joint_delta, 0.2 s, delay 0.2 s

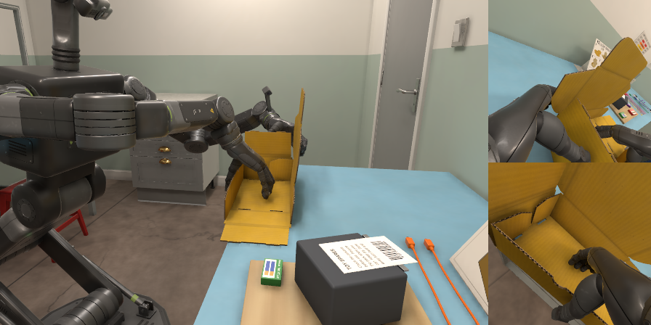R joints 101 8 -95 89 67 -68 66, 517 99 24, -15 1 -99, 92 37 -14, 84, tips 15 -3 124, 21 96 125, 4 96 125, -12 97 122, -28 98 106. L joints 38 47 -6 92 99 -60 32, 571 265 116, 2 -93 -36, -100 -3 4, 96, tips 17 11 123, 21 -107 124, 4 -106 125, -13 -107 122, -28 -101 104. Torso joints 180. Base. Camera 797 -708 356, -32 90 -29, 94 34 0

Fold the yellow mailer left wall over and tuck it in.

R468542512530485552512497t499502500i500500500m501498501r500500500l500500500 L380508510677214700771500t502497500i500501500m500501500l499497498 B500500500
